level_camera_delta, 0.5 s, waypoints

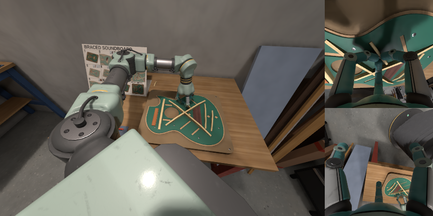R 429 306 -72, 0 100 0, -91 0 42, 142, tips 0 -82 147, 71 41 147, -71 41 147. L 140 494 448, 11 98 -14, 81 -1 58, 4, tips 0 13 134, 6 -5 132, -7 -5 132. Base. Head 45 50. Camera 526, 0 77 64, 100 0 0

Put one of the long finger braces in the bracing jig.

R500500500499501500500i500500500 L498506500514499505496t500497498i498503498m503502498 B500500500 E499500
